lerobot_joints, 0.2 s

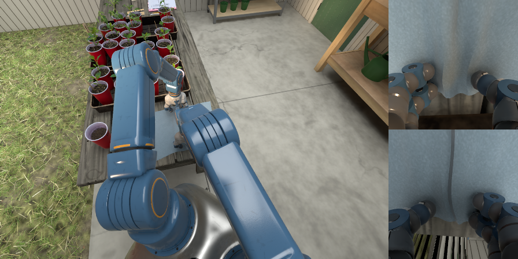R joints -61 88 -18 71 13 38 89, 341 269 773, -1 0 -100, 73 -68 -1, 41, tips 0 -32 116, 15 32 117, -15 31 117. L joints 32 59 0 75 -28 38 -54, 492 438 772, 0 1 -100, -73 68 1, 42, tips 0 33 116, 15 -31 117, -15 -31 117. Torso joints 201. Camera 37 36 1521, 44 28 -85, 54 -84 0
{"right_j1.pos": -61.2, "right_j2.pos": 88.5, "right_j3.pos": -18.0, "right_j4.pos": 71.5, "right_j5.pos": 12.8, "right_j6.pos": 38.4, "right_j7.pos": 89.5, "right_grip.pos": 36, "right_thumb_x.pos": 0.0, "right_thumb_y.pos": -32.3, "right_thumb_z.pos": 115.7, "right_index_x.pos": 14.8, "right_index_y.pos": 31.9, "right_index_z.pos": 117.1, "right_middle_x.pos": -15.4, "right_middle_y.pos": 31.0, "right_middle_z.pos": 117.2, "left_j1.pos": 32.4, "left_j2.pos": 58.8, "left_j3.pos": -0.3, "left_j4.pos": 75.4, "left_j5.pos": -28.5, "left_j6.pos": 37.8, "left_j7.pos": -54.0, "left_grip.pos": 36, "left_thumb_x.pos": 0.0, "left_thumb_y.pos": 32.7, "left_thumb_z.pos": 115.6, "left_index_x.pos": 15.0, "left_index_y.pos": -31.3, "left_index_z.pos": 117.1, "left_middle_x.pos": -15.2, "left_middle_y.pos": -31.5, "left_middle_z.pos": 117.1, "t1.pos": 201.4}

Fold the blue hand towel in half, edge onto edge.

{"right_j1.pos": -61.3, "right_j2.pos": 89.0, "right_j3.pos": -17.8, "right_j4.pos": 71.1, "right_j5.pos": 13.0, "right_j6.pos": 38.3, "right_j7.pos": 89.7, "right_grip.pos": 29, "right_thumb_x.pos": 0.0, "right_thumb_y.pos": -27.3, "right_thumb_z.pos": 115.7, "right_index_x.pos": 14.8, "right_index_y.pos": 28.8, "right_index_z.pos": 117.2, "right_middle_x.pos": -15.4, "right_middle_y.pos": 27.1, "right_middle_z.pos": 117.2, "left_j1.pos": 33.0, "left_j2.pos": 59.3, "left_j3.pos": -0.1, "left_j4.pos": 75.0, "left_j5.pos": -28.4, "left_j6.pos": 37.8, "left_j7.pos": -54.5, "left_grip.pos": 30, "left_thumb_x.pos": 0.0, "left_thumb_y.pos": 28.6, "left_thumb_z.pos": 115.7, "left_index_x.pos": 15.0, "left_index_y.pos": -27.3, "left_index_z.pos": 117.1, "left_middle_x.pos": -15.2, "left_middle_y.pos": -27.5, "left_middle_z.pos": 117.1, "t1.pos": 201.1}
